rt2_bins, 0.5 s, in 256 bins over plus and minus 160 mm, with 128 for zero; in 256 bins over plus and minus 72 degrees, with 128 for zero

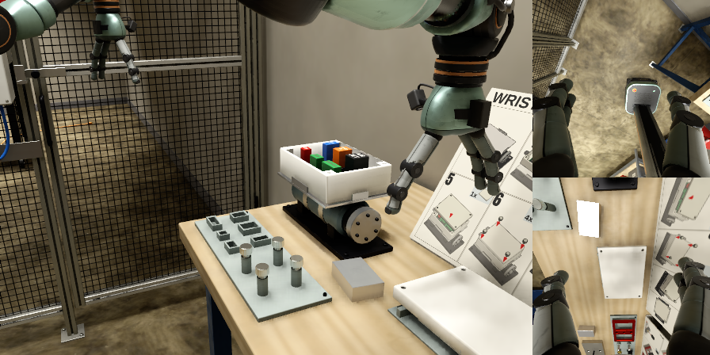R 405 -545 154, 0 0 -100, 86 -51 0, 126, tips 0 -83 141, 12 83 142, -12 82 142. L 546 296 243, 0 0 -100, 0 -100 0, 126, tips 0 75 145, 12 -74 147, -12 -74 147. Base. Camera -179 -666 384, 77 54 -34, 57 -82 -1

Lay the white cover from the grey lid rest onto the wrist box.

0 103 86 96 127 128 126 0 128 128 128 128 128 128 128 128 128 128 128 128 128 128 128 0 128 128 128 128 128 128 128 128 128 128 128 128
